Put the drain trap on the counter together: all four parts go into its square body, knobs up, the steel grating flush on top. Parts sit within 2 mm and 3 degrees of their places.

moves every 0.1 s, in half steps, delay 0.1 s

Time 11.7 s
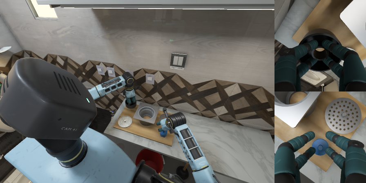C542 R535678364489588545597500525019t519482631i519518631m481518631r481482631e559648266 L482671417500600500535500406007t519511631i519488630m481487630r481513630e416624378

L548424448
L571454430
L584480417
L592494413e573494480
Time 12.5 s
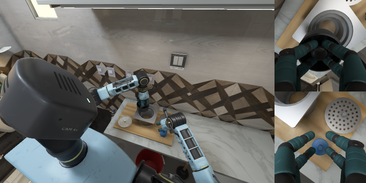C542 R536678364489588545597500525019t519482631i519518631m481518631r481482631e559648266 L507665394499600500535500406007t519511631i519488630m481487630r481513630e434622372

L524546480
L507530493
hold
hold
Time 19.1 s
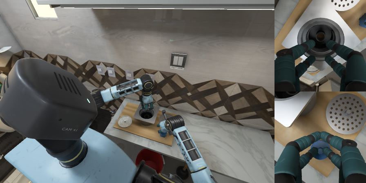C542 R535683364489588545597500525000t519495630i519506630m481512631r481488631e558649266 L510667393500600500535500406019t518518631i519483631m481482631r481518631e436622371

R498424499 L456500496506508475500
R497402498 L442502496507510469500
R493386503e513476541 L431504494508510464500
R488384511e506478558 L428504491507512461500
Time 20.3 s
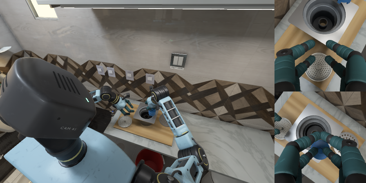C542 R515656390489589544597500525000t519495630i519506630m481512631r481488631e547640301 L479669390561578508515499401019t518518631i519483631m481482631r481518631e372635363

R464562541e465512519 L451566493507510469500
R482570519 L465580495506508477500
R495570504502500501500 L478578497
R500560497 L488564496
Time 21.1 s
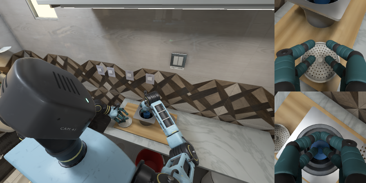C542 R510672396488589545597500525000t519495630i519506630m481512631r481488631e542644302 L471686389573568507510500400019t518518631i519483631m481482631r481518631e362634355

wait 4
R502498497 L504498498
hold
hold
L502498497
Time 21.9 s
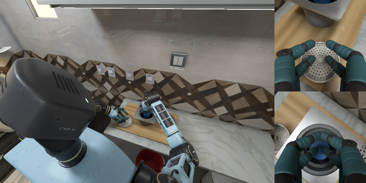C542 R510672396488589545597500525000t519495630i519506630m481512631r481488631e542644302 L472686389573568507510500400019t518518631i519483631m481482631r481518631e362635355

R501498496
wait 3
R498504499
R496512499
R496522499
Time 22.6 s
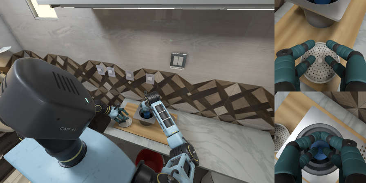C542 R510672396488589545597500525000t519495630i519506630m481512631r481488631e542644302 L472686389573568507510500400019t518518631i519483631m481482631r481518631e362635355

R498530499
R500538497
R501540496
R502532497
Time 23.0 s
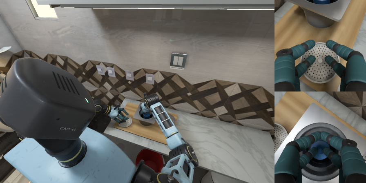C542 R509678396488589545597500525000t519495630i519506630m481512631r481488631e542645301 L472686389573568507510500400019t518518631i519483631m481482631r481518631e362635355

R501522498
R501512498
hold
hold
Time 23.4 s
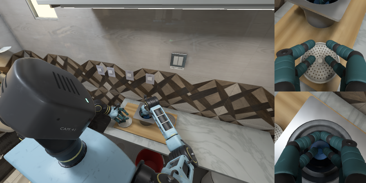C542 R509681396488589545597500525000t519495630i519506630m481512631r481488631e541646300 L472686389573568507510500400019t518518631i519483631m481482631r481518631e362635355

hold
Rt500504497i500491495m500487494r500512494
R502500497t500494500i500503499m500498498r500502498
Rt500487501i500512501m500506500r500494500
Rt500487501i500513501m500507500r500493500
Rt500491501m500507500r500493500
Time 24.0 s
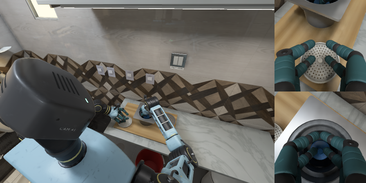C542 R510682396488589545597500525009t519487630i519512630m481515631r481485631e541646300 L472686389573568507510500400019t518518631i519483631m481482631r481518631e362635355

Rm500503501r500497501
Rm500501500
R500494497 L500500497
R500480497r500501500e496498502 L501508496
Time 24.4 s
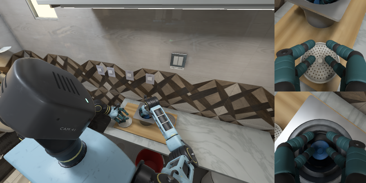C542 R510682396488589545597500525022t519481631i519519631m481519631r481480631e542646300 L472686389573568507510500400019t518518631i519483631m481482631r481518631e362635355

R502460497e500494507 L501516496
R502434497e504486512 L503522495
R501416496 L502522497
R498416496 L501522496
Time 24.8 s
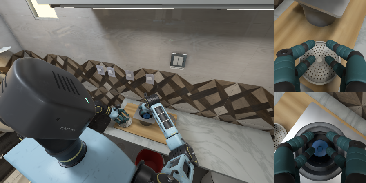C542 R510672396488589545597500525022t519481631i519519631m481519631r481481631e542644301 L472689389573568507510500400019t518518631i519483631m481482631r481518631e363636354

R498432496 L500518497
R498456499 L500514497
hold
R500492497
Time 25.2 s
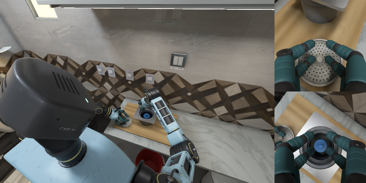C542 R509664396488589545597500525022t519481631i519519631m481519631r481481631e543641304 L472692389573568507510500400019t518518631i519483631m481482631r481518631e364637354

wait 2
Lm500500499
Lt500496501i500504501m500506500r500495500
Lt500496500i500504500
Lt500495500i500505500m500505500r500495500
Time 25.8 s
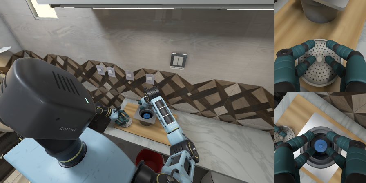C542 R509664396488589545597500525022t519481631i519519631m481519631r481481631e543641304 L472692389573568507510500400016t518516631i519484631m481484631r481516631e364637354

Lt500494500i500506500m500499500r500494500
Lr500499500
Lt500495500i500505500
Lt500494500i500505500
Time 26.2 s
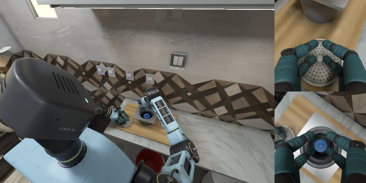C542 R509664396488589545597500525022t519481631i519519631m481519631r481481631e543641304 L472692389573568507510500400004t518510631i519490631m481484632r481513632e364637354

Lt500495500i500505500
Lt500498499i500504498m500506498r500494498
Lt500496497i500509495m500512496r500488496
Lt500492495i500514492m500517493r500482493
Li500514492r500483492
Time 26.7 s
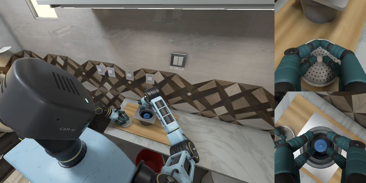C542 R509664396488589545597500525022t519481631i519519631m481519631r481481631e543641304 L472692389573568507510500400000t518506630i519495630m481486631r481511631e364637354

Lt500492496i500513493m500516493
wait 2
R521500495506500502500 L501480498
R543502491512500504500 L501458498e493480510
R576508485523500506500 L500428500
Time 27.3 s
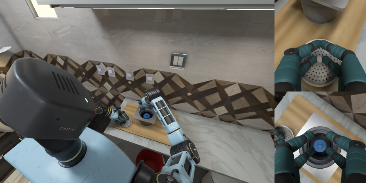C542 R512664396488587547597500525022t519481631i519519631m481519631r481481631e545642302 L472689389573568507510500400000t518506630i519495630m481486631r481511631e363636354

R603512482529500508500e550528415 L500408497
R621516477535500510500e551528402 L502392497
R626520476536500508500e545524397 L511388498
R618534478534500507500 L540404501
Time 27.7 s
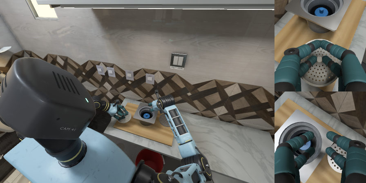C542 R530666393483577562597501525022t519481631i519519631m481519631r481481631e553646286 L472673389573568508510500400000t518506630i519495630m481486631r481511631e361630357

R604552480531500507500 L571424506
R582574484524500507500 L601452509500500497500
R560586488517500504500 L617474511
R536580491510500502500 L625488509
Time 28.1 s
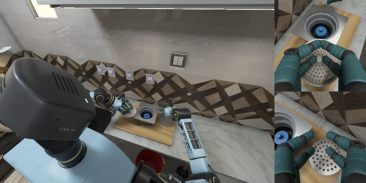C542 R545677391480566572597501526022t519481631i519519631m481519631r481481631e556649274 L487663391573567507510500400000t518506630i519495630m481486631r481511631e374636363

R517564493 L625496507
R506538495503502500500 L616508505
L600518504
L569530502
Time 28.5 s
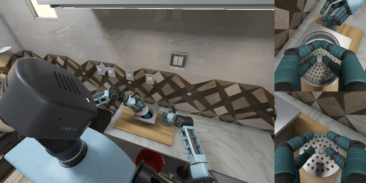C542 R548685390480564574597500525022t519481631i519519631m481519631r481481631e555650272 L507664392573567507510499400000t518506630i519495630m481486631r481511631e394642367

L540538499
L516530499
hold
hold
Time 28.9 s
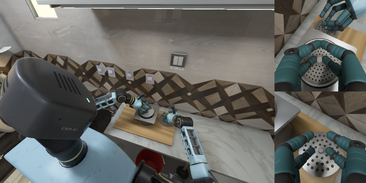C542 R548685390481564574597500525022t519481631i519519631m481519631r481481631e555650272 L512669392574567507510500400000t518506630i519495630m481486631r481511631e399644366

hold
hold
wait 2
R496498499
L496500499
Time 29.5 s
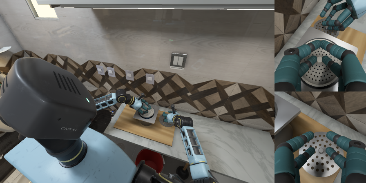C542 R547685390481564574597500525022t519481631i519519631m481519631r481481631e555650272 L512669393574567507510500400000t518506630i519495630m481486631r481511631e399644366

hold
hold
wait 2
L502504497
L505512496
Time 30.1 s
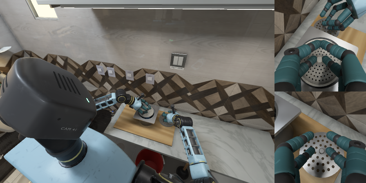C542 R547685390481564574597500525022t519481631i519519631m481519631r481481631e555650272 L512669393574567507510500400000t518506630i519495630m481486631r481511631e398644366

L505520496e506500502
L503526495
L501526496
L498526496
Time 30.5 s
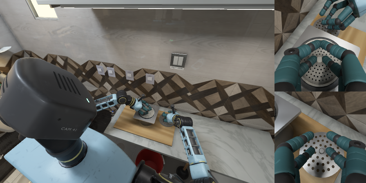C542 R547685390481564574597500525022t519481631i519519631m481519631r481481631e555650272 L513673392574567507510500400000t518506630i519495630m481486631r481511631e399644366

L500520497
L501518498
hold
L498502499
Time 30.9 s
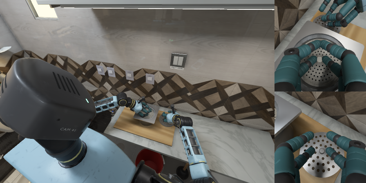C542 R547685390481564574597500525022t519481631i519519631m481519631r481481631e555650272 L513676392574567507510500400000t518506630i519495630m481486631r481511631e399645365

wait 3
Lt500497497i500506496m500511495r500490495
Lt500506500i500495500m500502499r500500499
Lt500512501i500487501m500495500r500507500
Lt500512502i500487502m500494501r500508501
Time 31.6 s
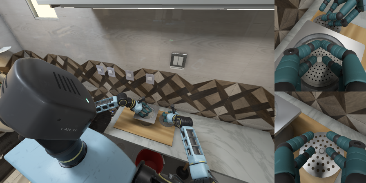C542 R547685390481564574597500525022t519481631i519519631m481519631r481481631e555650272 L513676392574567508510500400000t518509630i519493629m481486631r481512630e399645365

Lr500508501
Lm500495501r500507501
Li500498500
R497500500 L498498499m500496501
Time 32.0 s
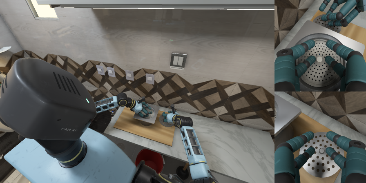C542 R547685390481564574597500525022t519481631i519519631m481519631r481481631e555650272 L513676392574567507510500400021t518519631i519482631m481482631r481519631e399645365

R500508503 L498488499
R502514504 L498472499m500497500
R502518504 L498450499m500499500r500499500
R499520502 L498436499m500501500r500498500
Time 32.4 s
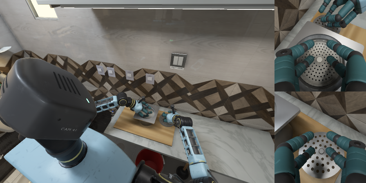C542 R548687391481564574597500525022t519481631i519519631m481519631r481481631e554651273 L513674392574567507510500401022t518519631i519481631m481479631r481522631e399644366

R497520500 L498440499m500502500
R497520500 L500450497
L500470497r500499500
R498506499
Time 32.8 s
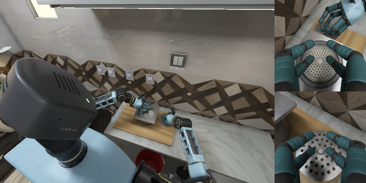C542 R547690391480564574597500525022t519481631i519519631m481519631r481481631e553651274 L513664392574567508510500401022t518519631i519481631m481480631r481520631e399642368

hold
hold
hold
R500500497t500504500i500496500m500496500r500506499
R501500496r500506499
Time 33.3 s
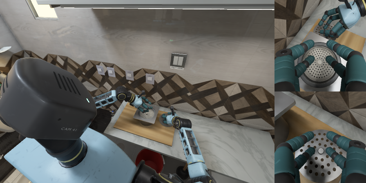C542 R547691391481564574597500525022t519481631i519519631m481519631r481481631e553651273 L513663392574567507510500400022t518519631i519481631m481480631r481519631e400642368

Rt500505500m500496500r500505500
Rt500505500i500496500m500496500r500504500
Rt500505500i500496500m500496500r500504500
Rt500505500i500496500m500496500r500500501
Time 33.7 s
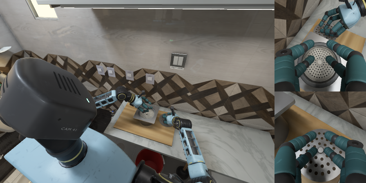C542 R548691391481564574597500525011t519487631i519515631m481515631r481487631e553651273 L513663392574567507510500400022t518519631i519481631m481480631r481519631e400642368

Rt500505500i500496500m500501500r500499500
Rt500505500i500496501
Rt500505500i500496500
Ri500496500
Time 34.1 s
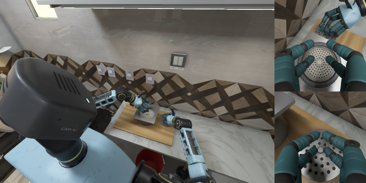C542 R548691391481564574597500525001t519493631i519510631m481515631r481486631e553651273 L513663392574567507510500400022t518519631i519481631m481480631r481519631e400642368

Ri500495500
Rt500502499i500497499m500497499r500503499
Rt500506497i500491496m500490497r500510497
Rt500511495i500485492m500484494r500516493
Rt500513494i500481490m500481492r500520491
Rt500512494r500519491
Rm500482492
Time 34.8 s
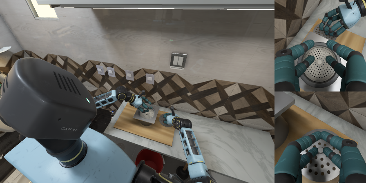C542 R548691391481564574597500525000t519497631i519507631m481513631r481489631e553651273 L513663392574567507510500400022t518519631i519481631m481480631r481519631e400642368

hold
R498488499 L487498501500498500500
R500472500 L466496503500494500500
R502444501 L436494511501490498500
R503416502e514484508 L406492520501486498500
R502394501e518480510 L381490527500482497500
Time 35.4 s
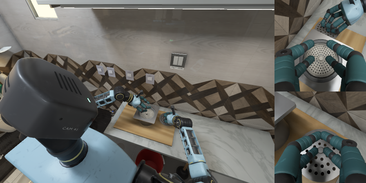C542 R548686391481564574597500525000t519497631i519507631m481513631r481489631e555650273 L507663394574567510514500401022t518519631i519481631m481480631r481519631e391641367

R500386497e521478512 L367488529500480497500
R481394496 L363486529500480497500
R451412500 L366486528501480498500e379440467
R417438503 L382488525501482498500
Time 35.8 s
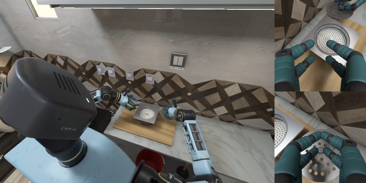C542 R547668391481564574597500525000t519497631i519507631m481513631r481489631e558647275 L485661399573565519525500403022t518519631i519481631m481481631r481519631e370635362

R393464506 L406490520501484498500
R381484507 L438492513
R378494507 L467496506
R382504505500500500500e450526533
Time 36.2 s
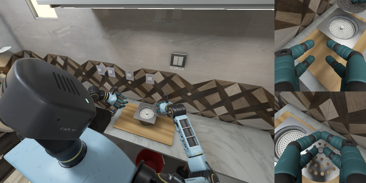C542 R530663393481564574597500525000t519497631i519507631m481513631r481489631e553649280 L470659403572564525533500406022t518519631i519481631m481481631r481519631e360626358

R390514504e446528528
R411524501
R441532500 L500498497
R471530499
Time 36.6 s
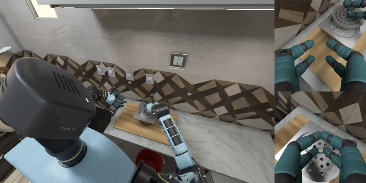C542 R512665394481565574597500525000t519497631i519507631m481513631r481489631e545654284 L469659403572565525533500406022t518519631i519481631m481481631r481519631e359626358

R490518498
hold
hold
hold
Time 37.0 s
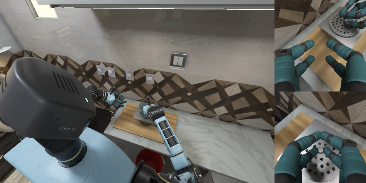C542 R510669394481564574597500525000t519497631i519507631m481513631r481489631e544654283 L469659403572565525533500406022t518519631i519481631m481481631r481519631e359626358

hold
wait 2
L502498497
hold
hold
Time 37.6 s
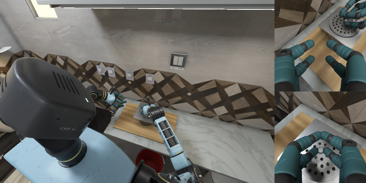C542 R510669394481564574597500525000t519497631i519507631m481513631r481489631e544654283 L469659403572565525533500406022t518519631i519481631m481481631r481519631e359626358

hold
R501500496
hold
R502504494
R502504494
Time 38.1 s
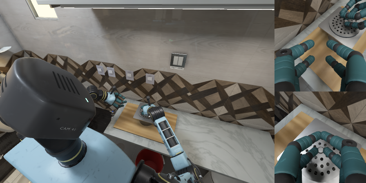C542 R510669394481564574597500525000t519497631i519507631m481513631r481489631e544654283 L469659403572565525533500406022t518519631i519481631m481481631r481519631e359626358

R501506496
R501506496
hold
hold
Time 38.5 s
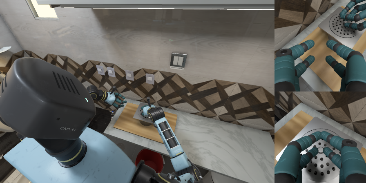C542 R510671394481564574597500525000t519497631i519507631m481513631r481489631e544655282 L469659403572565525533500406022t518519631i519481631m481481631r481519631e359626358

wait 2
Rt500507495i500486492m500485493r500515493
Rt500491500i500503498m500501498r500499498
Rt500473502i500523501m500518501r500480501
Rt500469501i500530501m500524500r500474500
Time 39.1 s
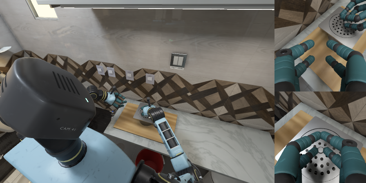C542 R510671394481564574597500525000t519492630i519508630m481515630r481487630e544655282 L469659403572565525533500406022t518519631i519481631m481481631r481519631e359626358

Rt500475500i500527501m500523501r500476501
R500500497m500513500r500487500
hold
hold
